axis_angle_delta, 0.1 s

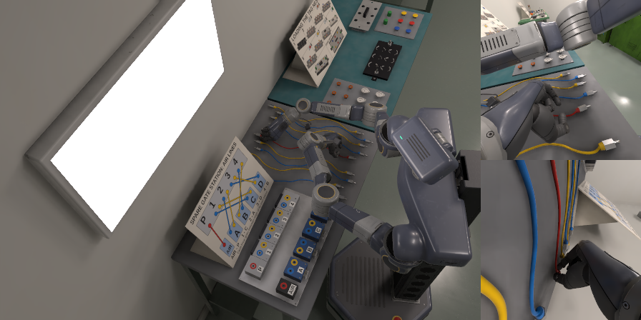R 604 -426 11, 80 -17 -57, 22 98 2, 0, tips 14 36 125, 16 58 127, 6 44 75, -10 40 66, -21 39 60. L 258 -344 37, -46 11 -88, 23 97 0, 8, tips 17 -30 106, 18 -63 108, 6 -44 74, -10 -40 66, -22 -39 60. Base. Camera 369 759 1633, 16 -53 -83, -98 -14 -11

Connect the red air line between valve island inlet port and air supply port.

right position: 0.0 -0.1 0.2; rotation: -0.40 0.89 -0.20 0.2; gripper: 0.0; thumb: 0.2 1.3 -0.5; index: 0.3 -1.5 -0.6; middle: 0.0 0.0 -0.3; ring: 0.0 0.0 -0.3; little: 0.0 0.0 -0.3
left position: 0.0 0.0 0.0; thumb: 0.0 0.0 0.0; index: 0.0 0.0 0.0; middle: 0.0 0.0 0.0; ring: 0.0 0.0 0.0; little: 0.0 0.0 0.0
base: 0.0 0.0 0.0
